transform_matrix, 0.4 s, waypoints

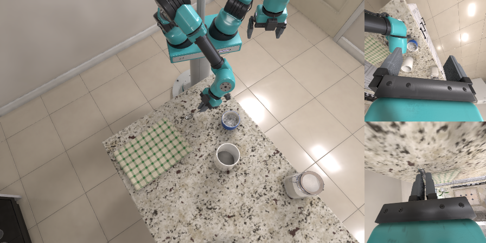R 622 -131 66, 21 -56 -80, 94 33 2, 7. L 518 114 408, 0 0 -100, 22 98 0, 94. Camera 1076 -259 1072, -37 2 -93, 18 98 -6
right matrix: -0.254 0.945 0.206 0.622 0.762 0.327 -0.559 -0.131 -0.596 0.015 -0.803 0.066; gripper: 0.007
left matrix: -0.976 0.218 0.001 0.518 0.218 0.976 -0.001 0.114 -0.001 0.000 -1.000 0.408; gripper: 0.094

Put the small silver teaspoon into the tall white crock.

right matrix: 0.043 0.984 0.174 0.678 0.949 0.014 -0.316 -0.118 -0.314 0.179 -0.933 0.159; gripper: 0.000
